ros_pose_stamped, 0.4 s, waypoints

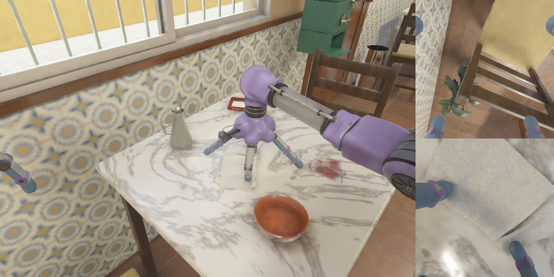R 604 -554 773, 0 0 -100, 45 -89 0, 116, tips 0 -68 179, 146 0 158, 0 68 179, -146 0 158. L 798 75 998, 6 5 -100, -47 -88 -7, 195, tips 0 110 179, 110 0 179, 0 -110 179, -110 0 179. Camera 269 5 1326, 56 -60 -58, -74 -67 -3
right_pose: {position: {x: 0.6042, y: -0.5535, z: 0.7729}, orientation: {x: -0.972, y: -0.233, z: 0.001, w: 0.002}}
right_gripper: {position: 0.1158}
right_thumb: {thumb_x: 0.0000, thumb_y: -0.0677, thumb_z: 0.1788}
right_index: {index_x: 0.1459, index_y: 0.0000, index_z: 0.1577}
right_middle: {middle_x: -0.0001, middle_y: 0.0677, middle_z: 0.1789}
right_ring: {ring_x: -0.1460, ring_y: 0.0000, ring_z: 0.1575}
left_pose: {position: {x: 0.7984, y: 0.0747, z: 0.9975}, orientation: {x: -0.970, y: 0.241, z: -0.021, w: 0.032}}
left_gripper: {position: 0.1954}
left_thumb: {thumb_x: 0.0000, thumb_y: 0.1098, thumb_z: 0.1788}
left_index: {index_x: 0.1099, index_y: 0.0000, index_z: 0.1788}
left_middle: {middle_x: 0.0000, middle_y: -0.1099, middle_z: 0.1788}
left_ring: {ring_x: -0.1099, ring_y: 0.0000, ring_z: 0.1788}

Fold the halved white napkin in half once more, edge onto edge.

right_pose: {position: {x: 0.6022, y: -0.5536, z: 0.7678}, orientation: {x: -0.978, y: -0.208, z: 0.001, w: 0.001}}
right_gripper: {position: 0.1525}
right_thumb: {thumb_x: 0.0000, thumb_y: -0.0857, thumb_z: 0.1788}
right_index: {index_x: 0.1460, index_y: 0.0000, index_z: 0.1579}
right_middle: {middle_x: -0.0001, middle_y: 0.0873, middle_z: 0.1787}
right_ring: {ring_x: -0.1458, ring_y: 0.0000, ring_z: 0.1577}
left_pose: {position: {x: 0.7984, y: 0.0746, z: 0.9975}, orientation: {x: -0.970, y: 0.241, z: -0.020, w: 0.032}}
